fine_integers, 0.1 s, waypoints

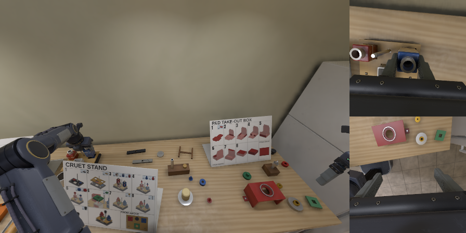R 253 -535 339, 0 0 -100, 0 -100 0, 110. L 575 537 113, 29 9 -95, 10 -99 -6, 40. Base. Camera 60 -1 743, 80 -1 -60, -1 -100 0
25324,-53459,33889,-31413,1,36,11000,57474,53736,11270,-30292,-1384,-4608,3960,0,0,0

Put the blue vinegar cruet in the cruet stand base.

25321,-53516,33865,-31411,1,19,11000,57365,53600,10611,-30292,-1387,-4615,2965,-26,-26,-1
